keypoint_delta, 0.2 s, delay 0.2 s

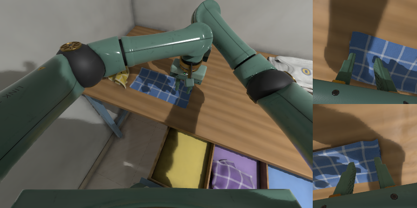R 146 399 432, -6 99 -14, 93 0 -38, 36. L 107 400 332, 0 100 3, -92 -1 38, 36. Base. Head 0 57. Camera 1276, 0 84 54, 100 0 0

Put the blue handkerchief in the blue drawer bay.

R499500500500501500500500500 L498500501501500499501500499 B529565502
